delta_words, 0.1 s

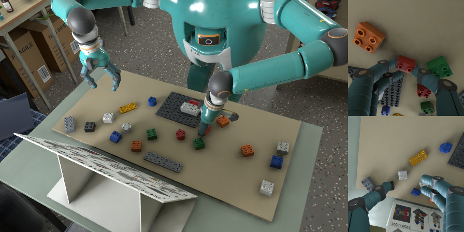R -286 626 713, 0 100 0, 99 0 -12, 54, tips 0 -36 146, 12 35 146, -12 35 146. L 37 753 608, -20 97 16, -39 7 -92, 16, tips 0 17 145, 12 -20 147, -12 -13 145. Base. Camera 784, -6 75 66, 100 8 0

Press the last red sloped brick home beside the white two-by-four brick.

R right 0 open 1t500500500i500500500m500500500 L close 16t500493497i500509498m500502500 B500500500
